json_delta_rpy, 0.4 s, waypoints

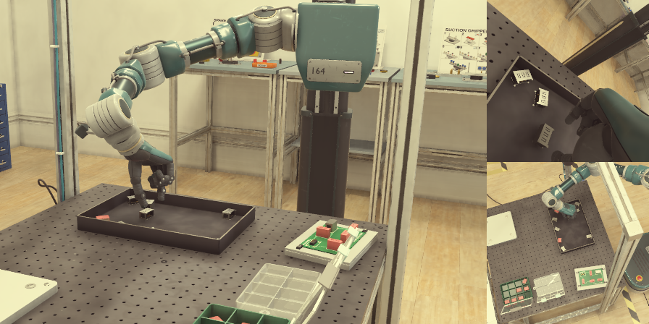R 456 -345 792, 6 17 -98, -94 35 0, 26, tips 15 19 124, 15 75 126, 6 43 74, -10 40 66, -21 39 60. Base. Camera 1631 70 1205, -95 -17 -26, -19 98 3

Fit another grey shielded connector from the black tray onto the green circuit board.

{"arm": {"position": {"x": -4.4, "y": -17.2, "z": -8.4}, "rotation": {"roll": 1.5, "pitch": -0.5, "yaw": 4.0}, "thumb": {"thumb_x": 0.1, "thumb_y": -0.2, "thumb_z": 0.0}, "index": {"index_x": -0.1, "index_y": 0.0, "index_z": 0.0}, "middle": {"middle_x": -0.1, "middle_y": 0.0, "middle_z": 0.1}, "ring": {"ring_x": 0.0, "ring_y": 0.2, "ring_z": -0.7}, "little": {"little_x": 0.0, "little_y": 0.4, "little_z": -0.6}}, "base": {"forward": 0.1, "left": 0.0, "turn_left": 0.0}}
